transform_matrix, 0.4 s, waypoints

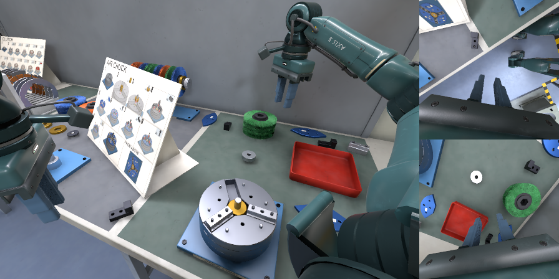R 394 -550 180, 1 1 -100, 95 -32 0, 34. L 399 30 151, 0 0 -100, -96 27 0, 22. Base. Head -37 34. Camera 100 -53 407, 66 -50 -57, -60 -80 0
right matrix: 0.319 0.948 0.008 0.394 0.947 -0.320 0.013 -0.550 0.015 0.004 -1.000 0.180; gripper: 0.034
left matrix: -0.267 -0.964 0.003 0.399 -0.964 0.267 0.000 0.030 0.000 -0.003 -1.000 0.151; gripper: 0.022
base: 0.000 0.000 0.000
head: -0.648 0.602

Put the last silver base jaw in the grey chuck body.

right matrix: 0.711 0.703 0.014 0.330 0.703 -0.711 0.011 -0.665 0.018 0.001 -1.000 0.136
left matrix: -0.267 -0.964 0.003 0.399 -0.964 0.267 0.000 0.030 -0.001 -0.003 -1.000 0.151
